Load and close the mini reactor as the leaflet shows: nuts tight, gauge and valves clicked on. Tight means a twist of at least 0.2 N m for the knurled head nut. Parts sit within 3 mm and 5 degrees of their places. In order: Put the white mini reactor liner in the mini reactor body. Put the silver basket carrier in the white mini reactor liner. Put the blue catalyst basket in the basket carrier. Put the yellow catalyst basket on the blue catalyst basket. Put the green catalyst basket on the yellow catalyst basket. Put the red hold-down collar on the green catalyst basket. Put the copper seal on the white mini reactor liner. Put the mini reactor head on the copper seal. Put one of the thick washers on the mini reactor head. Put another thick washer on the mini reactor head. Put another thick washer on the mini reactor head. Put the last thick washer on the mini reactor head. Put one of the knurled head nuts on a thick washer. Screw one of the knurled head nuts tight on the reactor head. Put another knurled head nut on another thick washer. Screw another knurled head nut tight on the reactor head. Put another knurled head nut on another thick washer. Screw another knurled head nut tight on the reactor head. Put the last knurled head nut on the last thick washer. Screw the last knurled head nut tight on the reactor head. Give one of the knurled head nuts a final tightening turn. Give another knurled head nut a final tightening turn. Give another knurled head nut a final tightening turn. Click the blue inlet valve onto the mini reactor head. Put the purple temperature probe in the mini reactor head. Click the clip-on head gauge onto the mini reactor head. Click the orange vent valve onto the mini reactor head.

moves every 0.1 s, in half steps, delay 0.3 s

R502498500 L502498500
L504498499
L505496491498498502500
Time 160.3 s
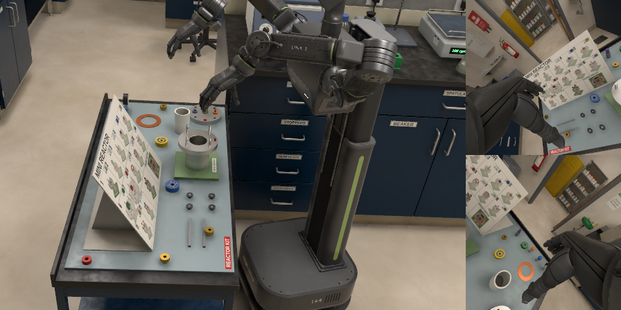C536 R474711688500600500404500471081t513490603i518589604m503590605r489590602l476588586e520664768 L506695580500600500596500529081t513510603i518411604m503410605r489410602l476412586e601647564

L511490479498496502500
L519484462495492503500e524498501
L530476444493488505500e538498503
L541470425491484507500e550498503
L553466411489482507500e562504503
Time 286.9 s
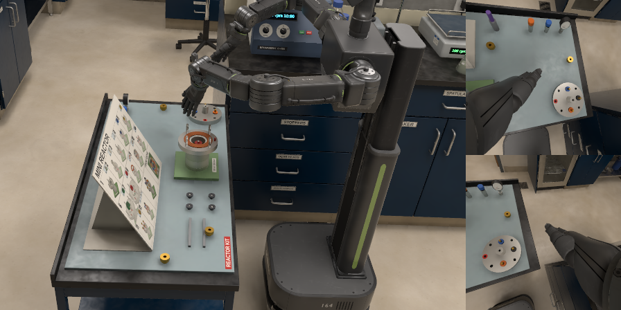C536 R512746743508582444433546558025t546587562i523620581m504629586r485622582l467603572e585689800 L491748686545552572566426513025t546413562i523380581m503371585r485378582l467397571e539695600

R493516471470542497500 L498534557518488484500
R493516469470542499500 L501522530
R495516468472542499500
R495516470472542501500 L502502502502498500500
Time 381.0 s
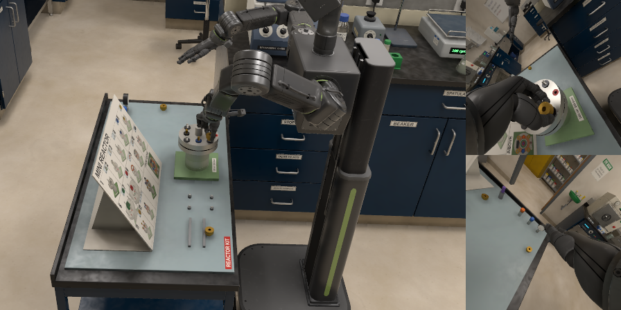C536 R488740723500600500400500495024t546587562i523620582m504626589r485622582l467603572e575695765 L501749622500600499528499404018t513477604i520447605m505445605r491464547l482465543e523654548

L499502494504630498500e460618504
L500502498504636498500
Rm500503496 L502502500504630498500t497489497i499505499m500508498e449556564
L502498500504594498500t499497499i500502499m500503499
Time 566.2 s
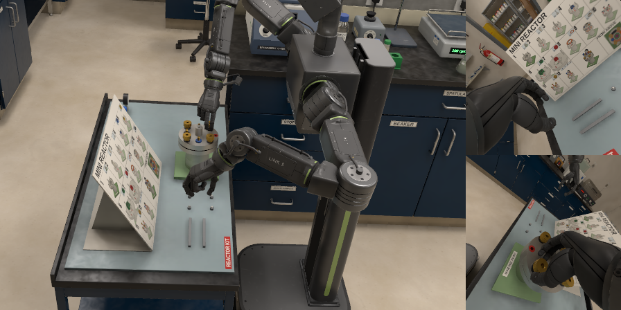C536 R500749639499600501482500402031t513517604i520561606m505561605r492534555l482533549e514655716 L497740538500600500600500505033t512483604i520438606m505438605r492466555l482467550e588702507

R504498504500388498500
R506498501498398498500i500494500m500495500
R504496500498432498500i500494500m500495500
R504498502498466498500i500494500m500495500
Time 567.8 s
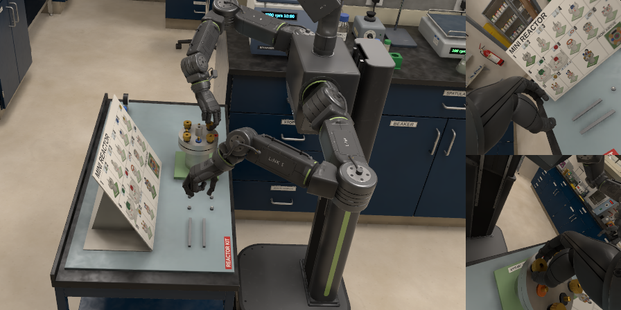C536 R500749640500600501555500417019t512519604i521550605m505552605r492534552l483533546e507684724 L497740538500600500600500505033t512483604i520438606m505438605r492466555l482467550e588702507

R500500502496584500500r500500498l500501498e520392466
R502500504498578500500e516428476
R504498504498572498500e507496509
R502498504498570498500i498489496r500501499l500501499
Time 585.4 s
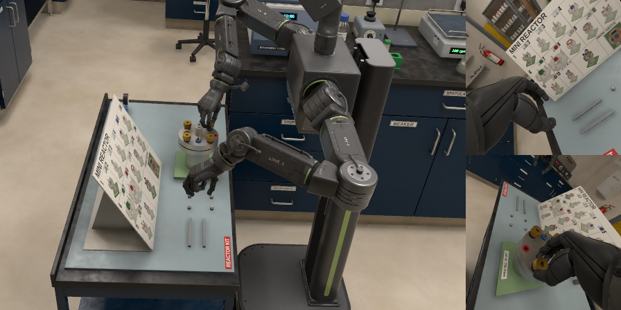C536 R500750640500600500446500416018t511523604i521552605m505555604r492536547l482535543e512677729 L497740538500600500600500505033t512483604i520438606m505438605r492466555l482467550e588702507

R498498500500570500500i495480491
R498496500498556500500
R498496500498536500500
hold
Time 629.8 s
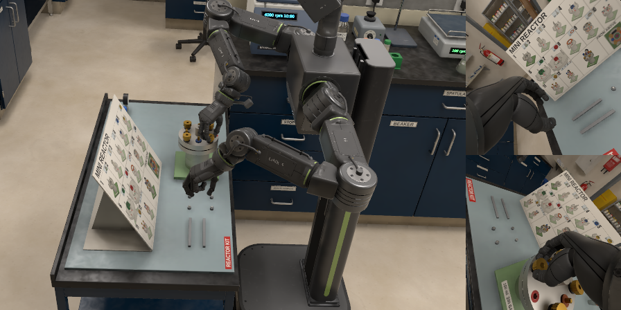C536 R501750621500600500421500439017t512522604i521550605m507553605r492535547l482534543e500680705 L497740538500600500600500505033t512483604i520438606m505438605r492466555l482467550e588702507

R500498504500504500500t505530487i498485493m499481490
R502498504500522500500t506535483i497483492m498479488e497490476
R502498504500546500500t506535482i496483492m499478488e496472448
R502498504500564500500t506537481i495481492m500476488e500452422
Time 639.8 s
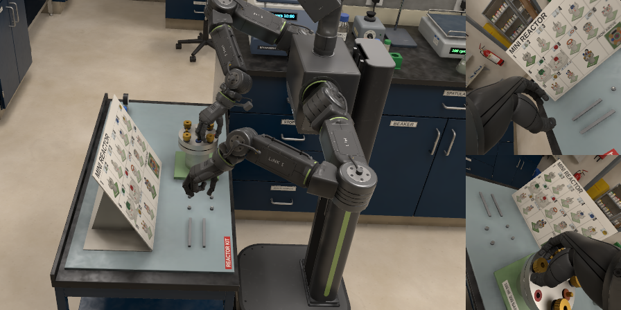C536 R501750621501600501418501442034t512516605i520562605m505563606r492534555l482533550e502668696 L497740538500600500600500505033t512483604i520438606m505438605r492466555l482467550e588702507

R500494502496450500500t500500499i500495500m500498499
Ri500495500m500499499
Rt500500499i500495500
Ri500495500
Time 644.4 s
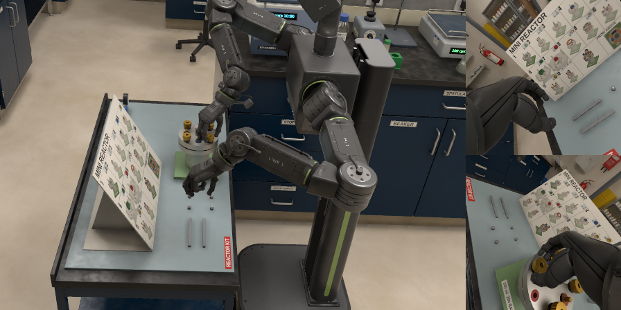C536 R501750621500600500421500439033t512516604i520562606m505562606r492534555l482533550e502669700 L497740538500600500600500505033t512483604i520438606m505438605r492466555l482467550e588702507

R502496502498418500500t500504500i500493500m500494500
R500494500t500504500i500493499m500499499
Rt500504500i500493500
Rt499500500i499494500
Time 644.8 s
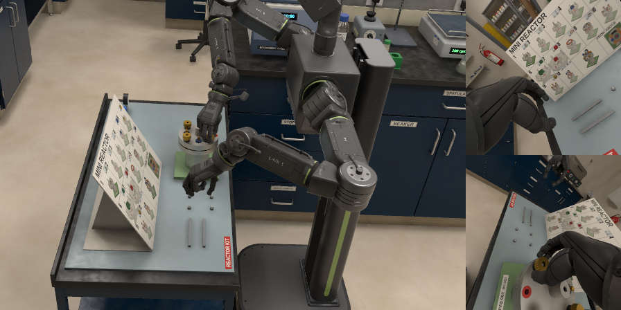C536 R501750621501600502462502408024t513521604i520556606m505557606r492534555l482533550e505664704 L497740538500600500600500505033t512483604i520438606m505438605r492466555l482467550e588702507

Rt500506498i499498499m500497499
Rt501518494i498493496m499491497r500500498l501500498
Rt502523492i498490495m499489496
Rt502524491i498488495m499490496r500500497
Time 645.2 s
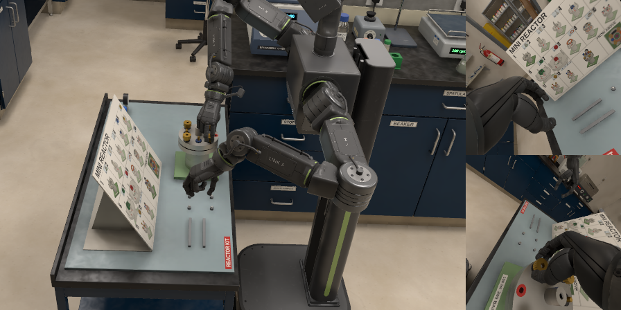C536 R501750621500600500474500404021t513521605i521551606m506557605r492534555l482533550e507659702 L497740538500600500600500505033t512483604i520438606m505438605r492466555l482467550e588702507

Rt502526490i498487495m500488495l500500498
Rt502528489i497486495m500487495r500500498
Rr500500498l500500498
Rr500500498l501501498
R500498502500512500500i497486494r500500498
R500498502500534500500r500500498l500500498
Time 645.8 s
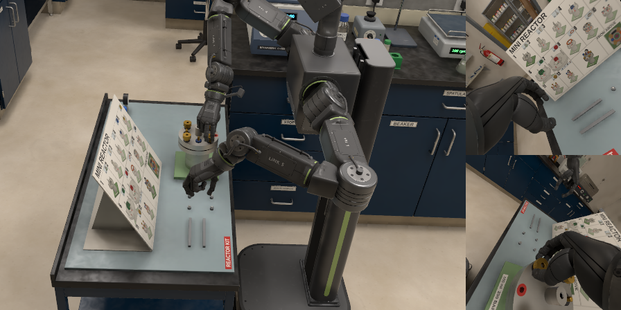C536 R501750621500600500474501403016t513523604i520550605m505554605r492534552l482533547e507659702 L497740538500600500600500505033t512483604i520438606m505438605r492466555l482467550e588702507

R498498502500556500500e481554524
R496498502498570500500
R496498502498564502500m499486494r500501499l500501499
Rt507528489i498487495
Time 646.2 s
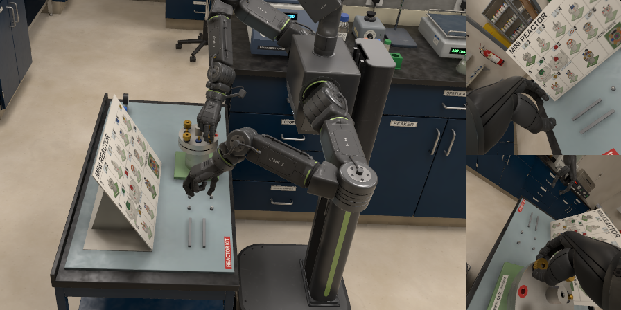C536 R501750621501600501465501406017t511523604i519550605m505554605r492534549l482534544e506661703 L497740538500600500600500505033t512483604i520438606m505438605r492466555l482467550e588702507

R494496505498522502500t510528488i498488495m499485493r500501499
hold
Rt512529488i498490495r500501499l500501499
hold
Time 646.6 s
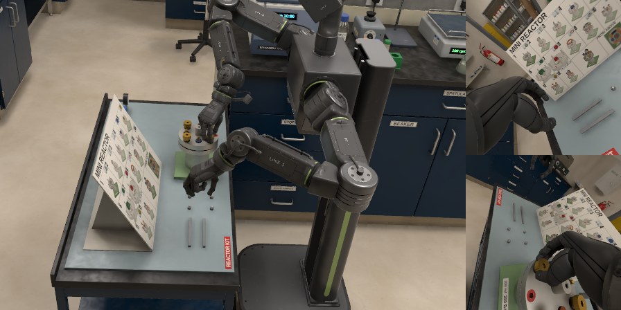C536 R502750620501600500439500421016t506523604i519548605m506555605r492534548l482534543e503669705 L497740538500600500600500505033t512483604i520438606m505438605r492466555l482467550e588702506

R494498505500506500500t513533485i498487494m497482491
R494498505500526500500t514537481i497484493m497480490r499501500
R494498505500544500500t515538480m498479489e493504473
R494496505500544500500i498483492m502480490
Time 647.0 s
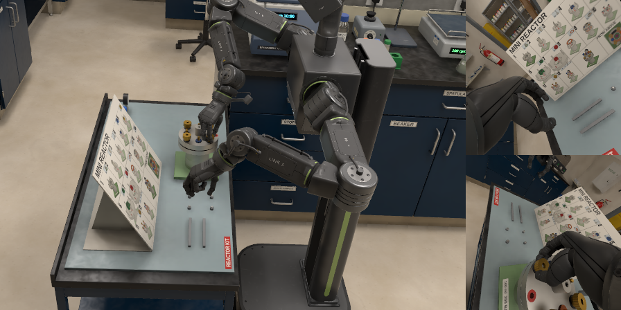C536 R502750621500600500438500422016t507523604i519548604m507556605r492535547l482535543e503669705 L497740538500600500600500505033t512483604i520438606m505438605r492466555l482467550e588702506

hold
R493496509500516502500t519539479i500484492m498479489
Rt511540480i500482492m496480491
Rt497521487i501484492
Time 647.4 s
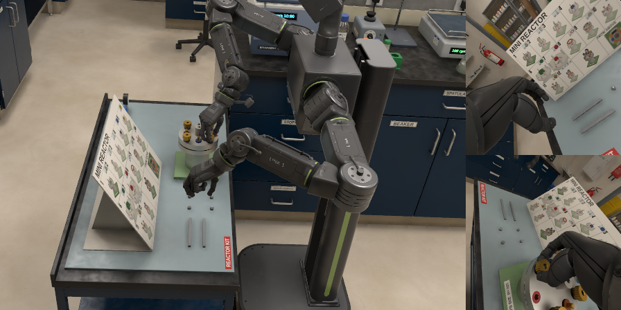C536 R502750620501600500425501433016t503523603i516548604m508555605r491536547l482536542e502670702 L497740538500600500600500505033t512483604i520438606m505438605r492466555l482467550e588702506

Rt495516490m498483492
R505498513t494515491i498481492
Ri498480491m502486493
Rt495513492i498479490m499484492
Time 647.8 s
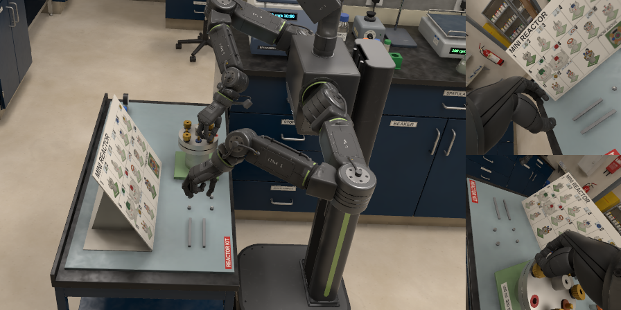C536 R500750620500600499423500437000t524546596i518546604m501547603r491536547l482536542e502670701 L496740538500600500600500505033t512483604i520438606m505438605r492466555l482467550e588702506

Rt493514491i497478490m498483491
Rt496510493i497481491m497486492l500499501
Rt493495502i499494497m499497497r500499503l500500502
Rt491475507i501510500m500510500r501497505l501498505
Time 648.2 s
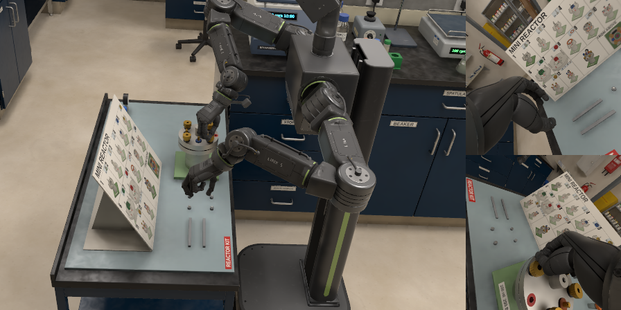C536 R499749620500600499422499437000t526548596i519547605m507547604r491536547l482536542e502670701 L496740538500600500600500505033t512483604i520438606m505438605r492466555l482467550e588702507

Rt490468507i501516501m500514501r500499504l501498506
Rt488462508m500515502r500500502
Rt486457508m500508501r500500502l500499502
Rt483453508i500502500m499502501l500500501
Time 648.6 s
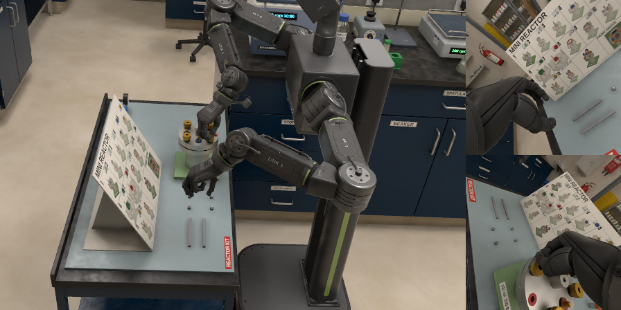C536 R500750620500600500422500437000t525547595i519552605m506552604r492534551l482534546e502670701 L497740538500600500600500505033t512483604i520438606m505438605r492466555l482467550e588702507

Rt482450507i500500499m500499500r500500502l500500501
Rt481448505m500499500r500500502
Rt480448504
Rt479448502
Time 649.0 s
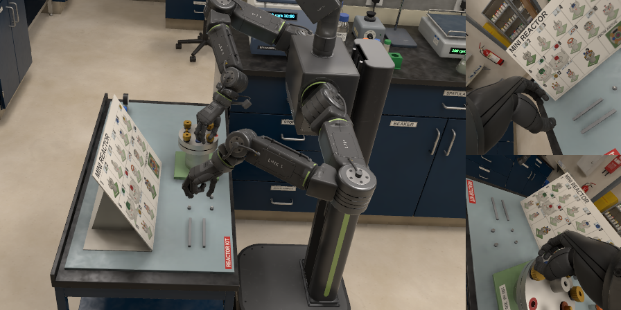C536 R499749619500600500422500437010t521541596i520563606m505563606r492534553l482533549e502670701 L497740537500600500600500505033t512483604i520438606m505438605r492466555l482467550e588702506

Rt478447501
Rt477448501
Rt476449501
Rt476450501
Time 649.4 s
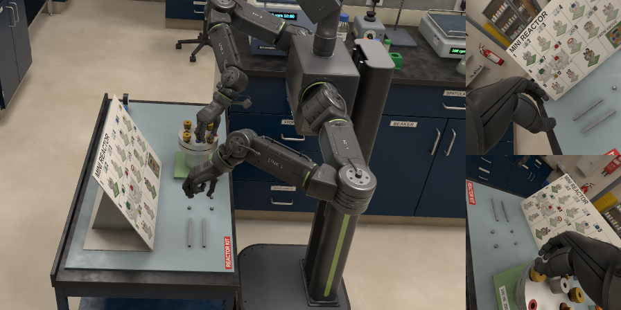C536 R499749618500600499422499437010t520540599i520562605m505562605r492534555l482533550e502669701 L497740537500600500600500505033t512483604i520438606m505438605r492466555l482467550e588702506

Rt475451500
Rt474452500
Rt474453500
Rt483468505i500497500m500497500
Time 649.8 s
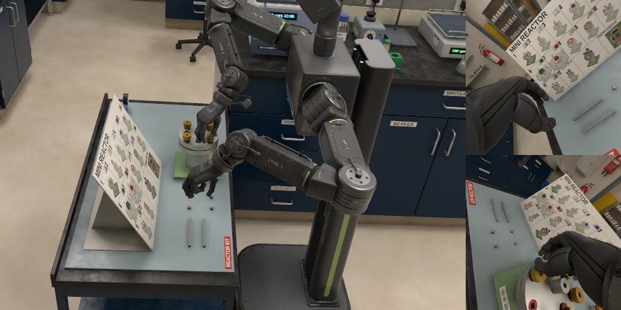C536 R500749618500600499422499437009t520540600i520562605m505562605r492534555l482533550e502669701 L497740537500600500600500505033t512483604i520438606m505438605r492466555l482467550e588702506

R506504515t491480505i500498499m500498499
R501498506t494491503i500493499m500493498r500500499l500500499
R495492494t494500500i499488497m499488496r500500497l501500498
R492484485t490472508i500499501m500499501r500500501l501500500
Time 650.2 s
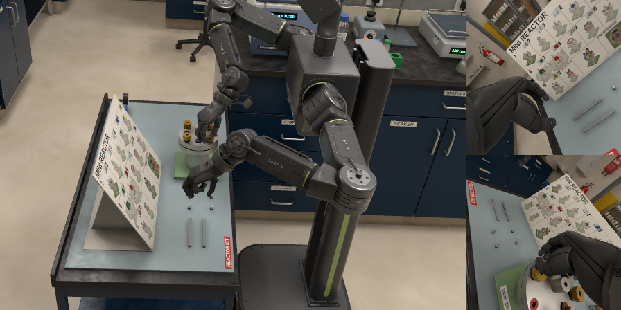C536 R500749619500600499422499437006t520543598i520561605m505561605r492534555l482533550e502670701 L497740537500600500600500505033t512483604i520438606m505438605r492466555l482467550e588702506

R492478483t487468507l500500501
R494480485t488468505r500500502
R499488492t490472502
Rt495486500
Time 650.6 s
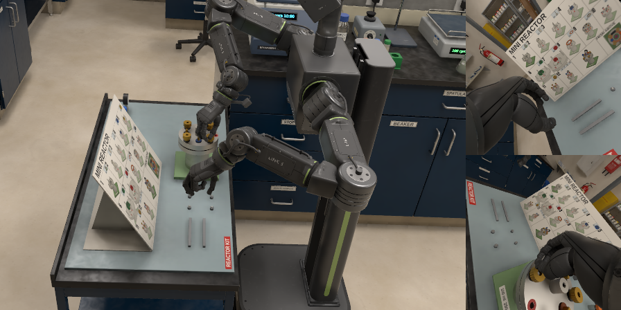C536 R499747618500600499422500437006t518536601i519555605m505554604r492534554l482533549e502669699 L497740539500600500600500505033t512483604i520438606m505438605r492466555l482467550e588702507

R502494500500500500500t503506500
Rt505513500
R502498502t505513500
hold
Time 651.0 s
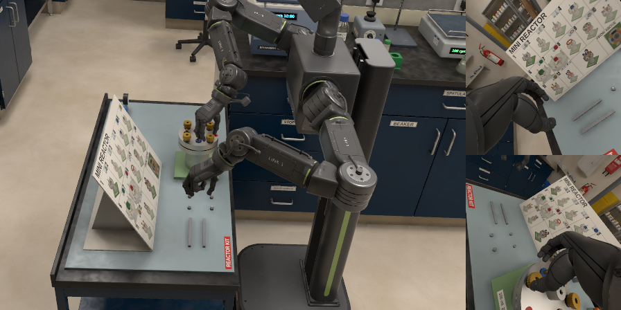C536 R498746616500600500422500437039t507506605i520558606m505558605r492534556l482533550e502668698 L497740538500600500600500505033t512483604i520438606m505438605r492466555l482467550e588702507

R503500506500492500500t501498500i500505500m500506500
R505498510500480500500
R505496513500466500500m500504500
R508496515500456500500
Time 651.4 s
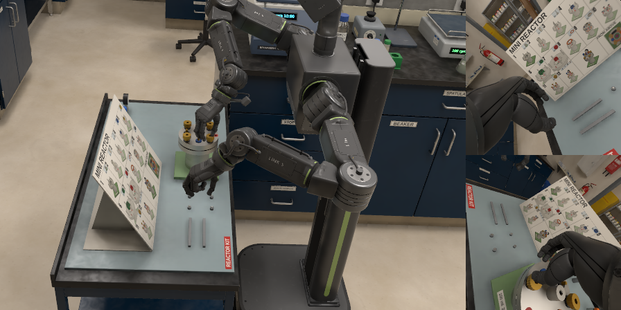C536 R498745616500600500422500437025t512520605i520558606m505558605r492534556l482533550e502667697 L497740538500600500600500505033t512483604i520438606m505438605r492466555l482467550e588702507

R508496515500452500500e512486533
R508498515500450500500e513480529
R508498515500450500500e515476523
R510498517500450500500e518470514
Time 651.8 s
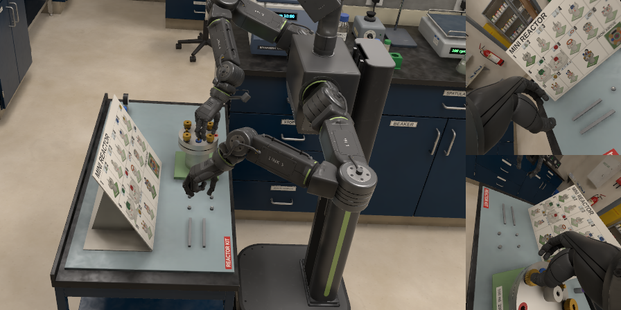C536 R499745617500600500435501424034t512516605i520563606m505563605r492534556l482533550e503667702 L497740538500600500600500505033t512483604i520438606m505438605r492466555l482467550e588702507

R508502515498454500500e515470508
R507508513498460500500e512476499
R505518511498470500500t500507500i500494500m500495500
R505526508
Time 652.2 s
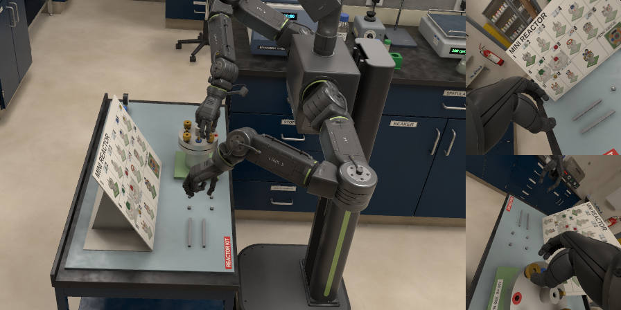C536 R500745620500600501458501409034t512516605i520563606m505563605r492534556l482533550e506663705 L497740538500600500600500505033t512483604i520438606m505438605r492466555l482467550e588702507

R502526504t500506500i500494500m500495500
Rt500501500i500494500m500495500
Ri500494500m500495500
R502502502i500494500m500494500
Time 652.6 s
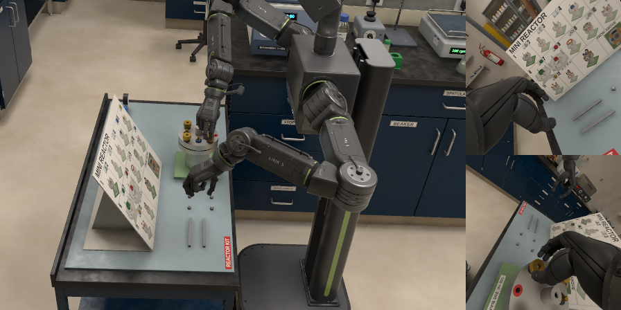C536 R501748621500600500473500404025t512521605i520557606m505559605r492534556l482533550e507661706 L497740538500600500600500505033t512483604i520438606m505438605r492466555l482467550e588702507

Rt501503499i500498499m500499499
Rt502515496i499494497m500495497r500500499l501500499
Rt503526491i498489495m499490495r500500497l501500498
Rt504531487i498485494m499487494
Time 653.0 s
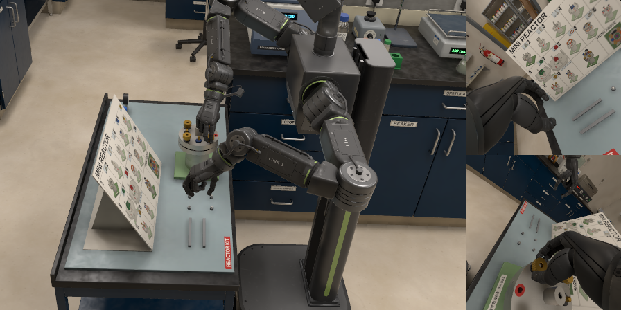C536 R501750621500600500474500404021t512520605i520553606m505554606r492534556l482533550e506664706 L497740538500600500600500505033t512483604i520438606m505438605r492466555l482467550e588702507

Rt503530488m499486494r500500497l500500498
Rl500500498
Ri497486495r500500498
Rr500500498l501501498
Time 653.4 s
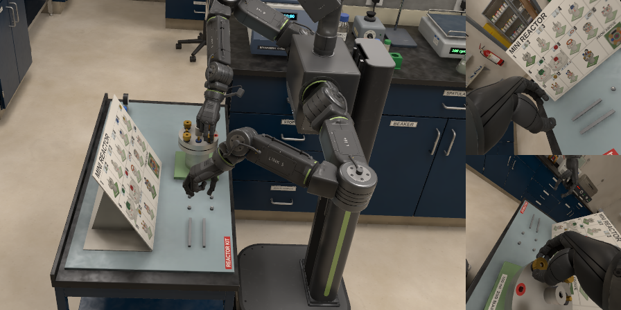C536 R501750621500600500474500404017t513523604i521552605m505554605r492534553l483533548e506664706 L497740538500600500600500505033t512483604i520438606m505438605r492466555l482467550e588702507

R500500502500504500500
R500500502500522500500r500500498l500500498
R500500502500544500500
R500500502500564500500
R498498502500570500500t506529488r500501499l500501499e483544496
R496498502498554500500
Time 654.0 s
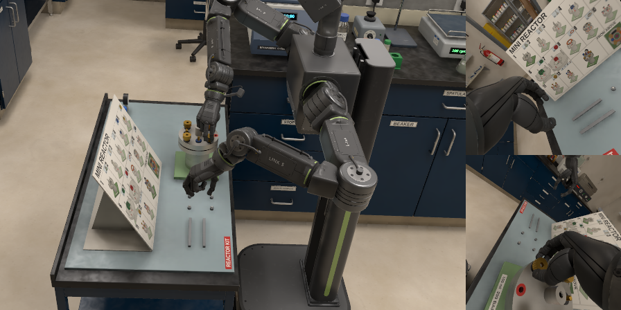C536 R501750621500600500471500404017t512523604i521551605m505554605r492534550l483534545e505665706 L497740538500600500600500505033t512483604i520438606m505438605r492466555l482467550e588702507

hold
Rt511529488m500485493r500501499l500501499
hold
Rt513529488
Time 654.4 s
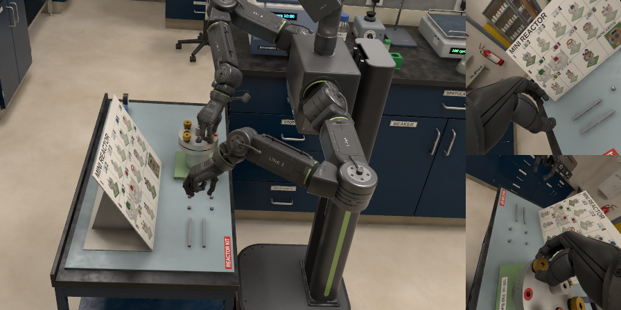C536 R501750621501600500441501419016t507524604i521550605m505555605r492534548l482534544e503672707 L497740538500600500600500505033t512483604i520438606m505438605r492466555l482467550e588702506

hold
R498498502500514502500t514533485i495485494m498483492r499501499
R498498502500536502500t514534484i495485493
R498498502500544502500i496484493
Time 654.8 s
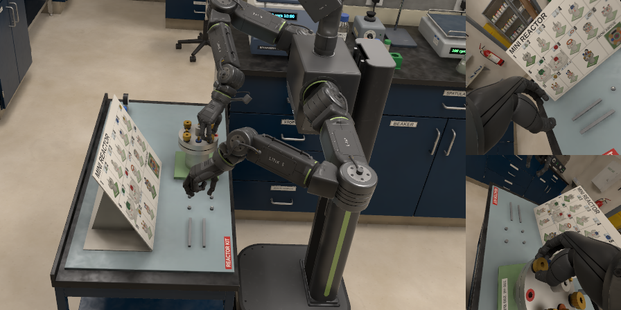C536 R501750621501600499437500422016t507523604i522550605m506555605r492535548l482535543e502673707 L497740538500600500600500505033t512483604i520438606m505438605r492466555l482467550e588702506

R496498504500534500500t516534484
R496498504500520500500
R496498504t518534483i495485493
hold
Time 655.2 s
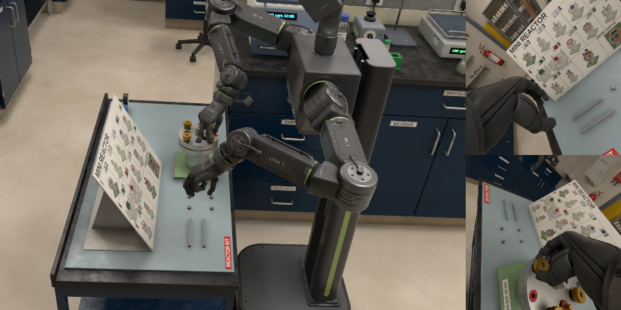C536 R501750621500600500428500431016t506524604i520550605m503554605r491536547l482535543e502675705 L497740538500600500600500505033t512483604i520438606m505438605r492466555l482467550e588702506

hold
Rt515527489i497488495m501487494
Rt506510498i499496498m501495498
Rt500499500i500501500m500501500
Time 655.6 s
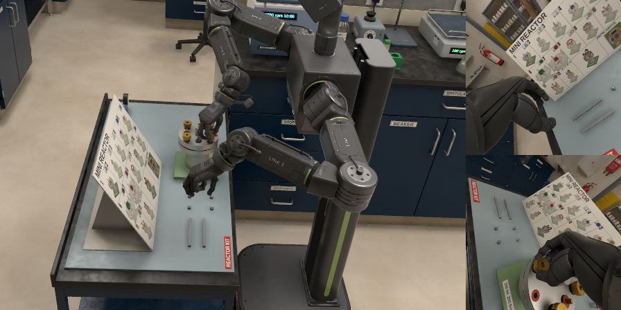C536 R501750621500600499423500437015t506524604i521549605m503554605r491536547l482535543e501675704 L497740538500600500600500505033t512483604i520438606m505438605r492466555l482467550e588702506

Rt500499500i499501500m500501500
Rt501499500i499502500m499502500
Rt500499499i500501499m500503500
Rt501496500i500506500m500506500r500499501l500500501
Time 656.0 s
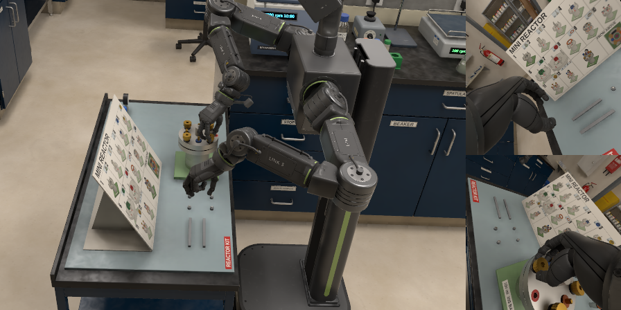C536 R501750621500600499422500437017t505523604i522550605m503555605r491536547l482535543e501675704 L497740538500600500600500505033t512483604i520438606m505438605r492466555l482467550e588702506

Rt504493500i500510500m501507500
Rt505496501i499509500m502504500r500499505l500498504
Rt505499500i498504500r500499504l501497504
Rt503501500l501499504
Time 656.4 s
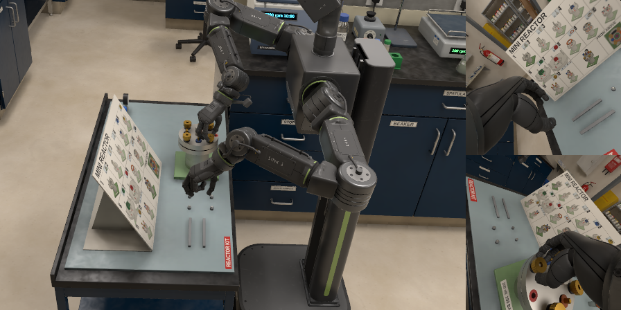C536 R500750621500600500422500438024t506520603i522554605m503558605r491536547l482535543e501675704 L497740538500600500600500505033t512483604i520438606m505438605r492466555l482467550e588702507

Rt502501500r500500502l501500503
hold
Rr500500502
Rl500500501
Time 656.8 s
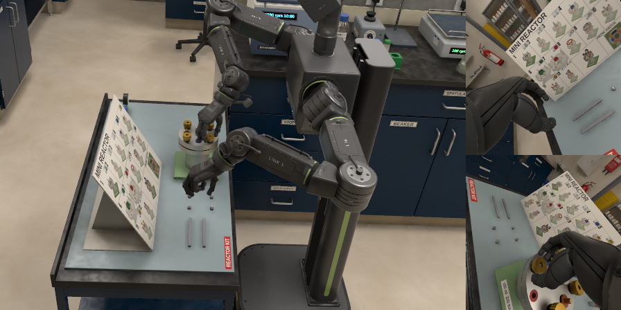C536 R500750621500600500422500437034t511516604i520562605m505562605r491534552l482533547e501675704 L497740538500600500600500505033t512483604i520438606m505438605r492466555l482467550e588702507

Rr500500502
hold
Rm501500500
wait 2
R502478502e506478499
R500458504500498500500t500499500i500501500m500501500
R493444511500492500500
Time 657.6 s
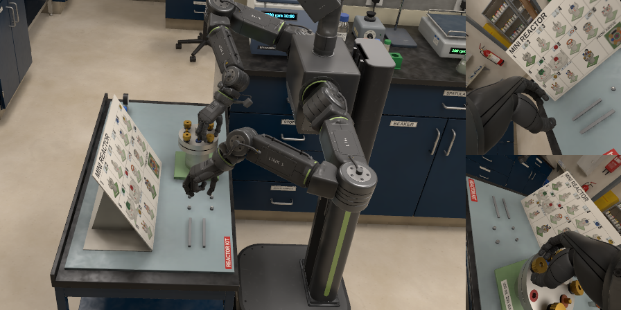C536 R500750621500600500422500437033t512516604i520562605m506562605r491534555l482533550e501675704 L497740538500600500600500505033t512483604i520438606m505438605r492466555l482467550e588702507

R481442524500488500500
R460456543500482500500
R442472559500478500500
R427492570500474500500e535494583
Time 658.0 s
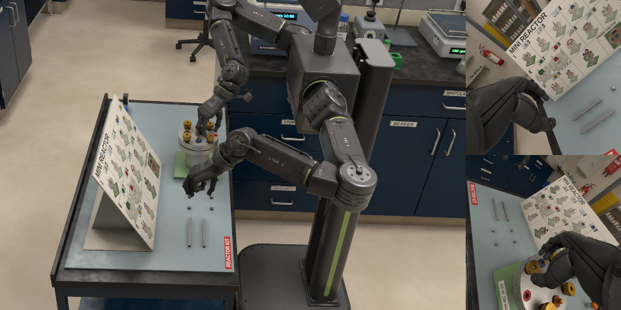C536 R500744622500600500423500436035t512516604i520563605m506563605r491534555l482533550e503671705 L497740538500600500600500505033t512483604i520438606m505438605r492466555l482467550e588702507

R422504575500474500500
R429510568500476502500
R444512554500482502500
R466508536500488502500
